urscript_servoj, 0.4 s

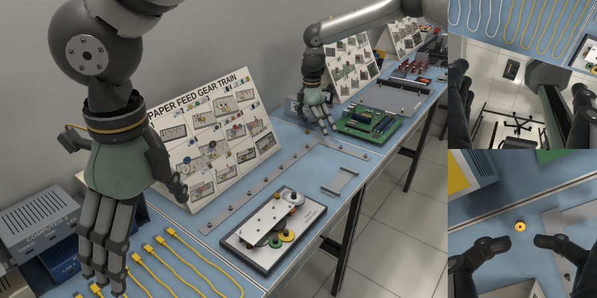R joints 105 63 -128 84 -67 11 -40, 501 -501 844, -4 2 -100, -87 49 4, 25, tips 0 -22 129, 23 101 131, 0 21 130, -23 102 129. L joints -18 145 18 113 -56 42 -125, 474 339 1120, 0 0 -100, 0 -100 0, 126, tips 0 76 145, 23 -74 147, 0 -74 147, -23 -74 147. Torso joints 723. Base. Camera 233 533 1426, 44 -71 -55, -87 -49 -5
servoj([1.8291, 1.1036, -2.2425, 1.4611, -1.1700, 0.1937, -0.7045]) # right
rq_move(204) # right
set_thumb([0.000, -0.022, 0.129]) # right
set_index([0.023, 0.101, 0.131]) # right
set_middle([0.000, 0.021, 0.130]) # right
set_ring([-0.023, 0.102, 0.129]) # right
servoj([-0.3113, 2.5350, 0.3216, 1.9673, -0.9762, 0.7411, -2.1843]) # left
rq_move(0) # left
set_thumb([0.000, 0.076, 0.145]) # left
set_index([0.023, -0.074, 0.147]) # left
set_middle([0.000, -0.074, 0.147]) # left
set_ring([-0.023, -0.074, 0.147]) # left
set_torso([0.723])
set_base([0.000, 0.000, 0.0000])

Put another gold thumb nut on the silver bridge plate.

servoj([1.7629, 1.1099, -2.1813, 1.4434, -1.1699, 0.1684, -0.7197]) # right
set_thumb([0.000, -0.022, 0.128]) # right
set_index([0.023, 0.103, 0.129]) # right
set_ring([-0.023, 0.103, 0.129]) # right
servoj([-0.3125, 2.5344, 0.3213, 1.9677, -0.9754, 0.7395, -2.1839]) # left
